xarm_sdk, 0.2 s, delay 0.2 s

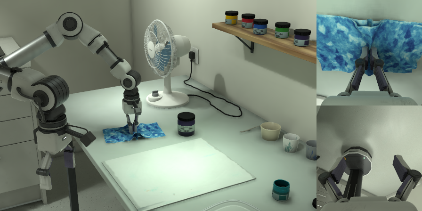R 679 -248 239, 0 -1 -100, 0 -100 1, 96. L 555 498 16, 0 0 -100, -82 -57 0, 3. Camera 1233 -1062 806, -32 87 -37, 94 33 -2
right.set_servo_cartesian([679.0, -247.7, 239.0, 179.6, 0.1, 0.0])
right.set_gripper_position(850)
left.set_servo_cartesian([555.4, 498.4, 16.3, -180.0, 0.2, -55.2])
left.set_gripper_position(27)

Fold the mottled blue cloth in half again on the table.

right.set_servo_cartesian([679.2, -247.7, 239.0, 179.7, 0.2, 0.0])
left.set_servo_cartesian([556.5, 496.2, 12.8, -180.1, 0.3, -55.3])
left.set_gripper_position(44)
